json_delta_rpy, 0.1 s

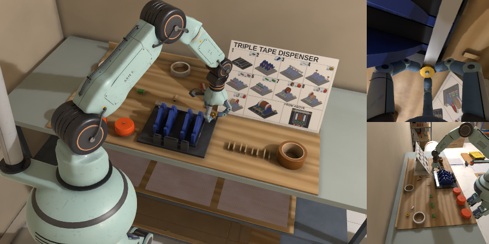R 460 -277 40, 0 -1 -100, 98 -20 0, 32, tips 0 -25 133, 21 12 132, -21 12 133. Base. Camera -612 -478 1035, 69 21 -69, 32 -95 3

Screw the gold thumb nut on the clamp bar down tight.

{"arm": {"grip": 0.15}}
